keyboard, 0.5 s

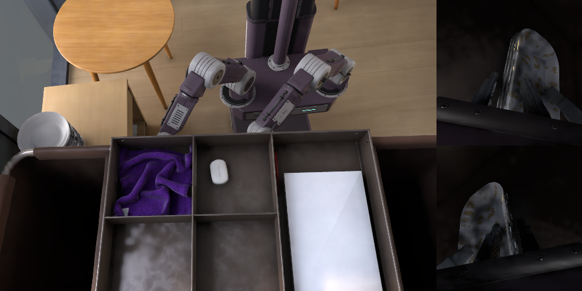R -118 1242 303, 34 62 -71, -89 45 -4, 30. L 8 1242 323, -32 67 -67, -88 -47 -4, 42. Camera 1984, -4 92 39, 100 4 0

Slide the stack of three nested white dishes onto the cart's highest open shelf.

R> a7 r12 w19 z12 L> d6 r13 w19
